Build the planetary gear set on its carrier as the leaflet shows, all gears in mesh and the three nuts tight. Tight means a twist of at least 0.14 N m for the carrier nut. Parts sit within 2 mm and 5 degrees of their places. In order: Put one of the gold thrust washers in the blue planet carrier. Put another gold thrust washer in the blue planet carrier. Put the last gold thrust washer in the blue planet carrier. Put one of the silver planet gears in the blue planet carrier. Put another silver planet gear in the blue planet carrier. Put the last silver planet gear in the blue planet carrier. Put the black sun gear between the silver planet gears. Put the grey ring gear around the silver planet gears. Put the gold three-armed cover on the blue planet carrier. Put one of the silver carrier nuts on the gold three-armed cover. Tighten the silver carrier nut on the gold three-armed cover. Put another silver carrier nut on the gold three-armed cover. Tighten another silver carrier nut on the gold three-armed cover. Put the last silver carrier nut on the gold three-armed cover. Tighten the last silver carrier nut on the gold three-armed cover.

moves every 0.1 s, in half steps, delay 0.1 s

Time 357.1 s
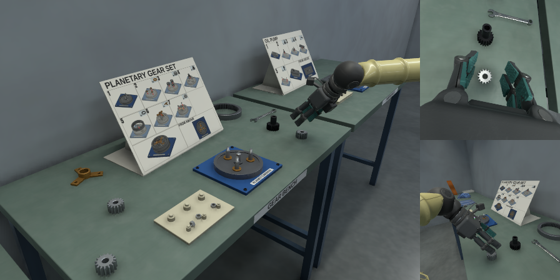C527 R587613524462579549579500561058e728565506

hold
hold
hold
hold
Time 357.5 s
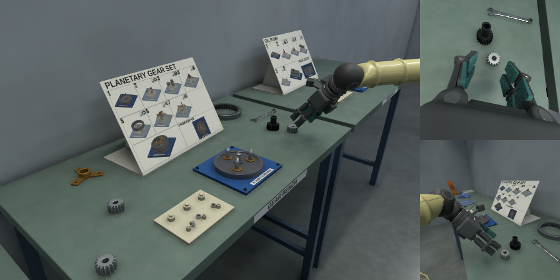C527 R587614524462579549579500561058e728565506

R496492503500496500500
R493486509500492500500
R488486518500484500500
R485490524502478500500
